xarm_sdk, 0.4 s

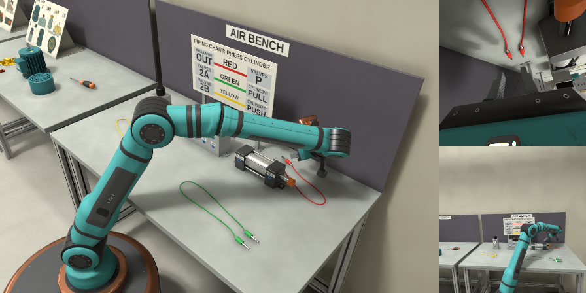R 809 -271 89, 11 72 -69, -99 16 0, 34. Camera -26 -980 893, 46 66 -59, 83 -56 1
arm.set_servo_cartesian([809.1, -271.4, 88.8, 179.8, 46.7, -99.3])
arm.set_gripper_position(263)

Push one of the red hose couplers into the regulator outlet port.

arm.set_servo_cartesian([822.4, -258.2, 57.4, 179.9, 48.0, -96.0])
arm.set_gripper_position(240)
